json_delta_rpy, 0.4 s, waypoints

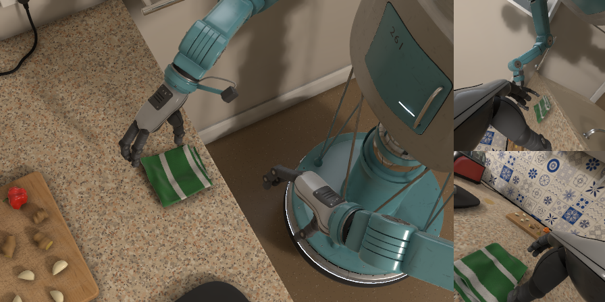R 596 -104 947, 17 22 -96, 98 11 19, 82, tips 15 -2 124, 21 95 126, 4 95 126. L 469 141 1053, 34 -25 -91, 0 97 -26, 82, tips 15 2 125, 22 -95 126, 4 -95 126. Camera 788 434 2094, -24 -37 -90, -88 47 4

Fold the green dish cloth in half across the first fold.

{"right": {"position": {"x": -0.2, "y": 1.1, "z": -12.0}, "rotation": {"roll": 0.6, "pitch": -0.1, "yaw": -0.3}, "grip": 0.85, "thumb": {"thumb_x": 0.1, "thumb_y": 0.4, "thumb_z": 0.0}, "index": {"index_x": 0.0, "index_y": 0.2, "index_z": 0.0}, "middle": {"middle_x": 0.0, "middle_y": 0.2, "middle_z": 0.0}}, "left": {"position": {"x": 0.0, "y": 0.1, "z": 0.2}, "thumb": {"thumb_x": 0.1, "thumb_y": -0.1, "thumb_z": 0.0}, "index": {"index_x": -0.1, "index_y": -0.2, "index_z": 0.0}, "middle": {"middle_x": 0.1, "middle_y": -0.2, "middle_z": 0.0}}}
